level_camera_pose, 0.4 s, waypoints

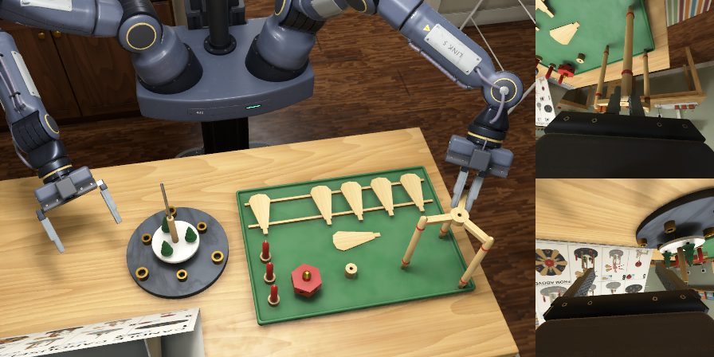R -351 967 582, 46 57 -68, 83 0 56, 110. L 376 888 600, -23 77 -60, 93 0 -36, 14. Base. Camera 1082, 0 80 60, 100 -1 0
R412742396546557432583500556110 L594722400477577440593500464014 B500500500

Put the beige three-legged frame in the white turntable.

R412742395 L593710401477576440593500464000
